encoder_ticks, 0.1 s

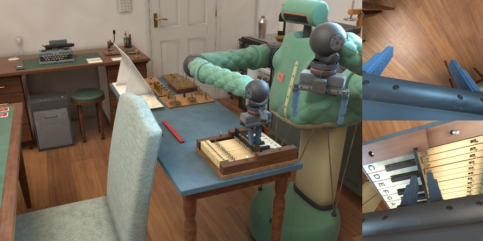R joints 93 -9 -87 90 -87 92 9, 561 386 911, 0 0 -100, 100 0 0, 19. L joints 149 82 -122 91 98 -116 49, 597 752 1165, 0 0 -100, -64 77 0, 110. Torso joints 525. Camera 1269 1499 1557, -31 -86 -39, -94 35 -2
3109,1944,1055,3073,1057,3093,2153,19,3744,2982,662,3085,3158,728,2600,110,525

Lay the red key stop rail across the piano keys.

3109,1944,1055,3073,1057,3093,2153,20,3744,2982,662,3085,3158,728,2600,110,525
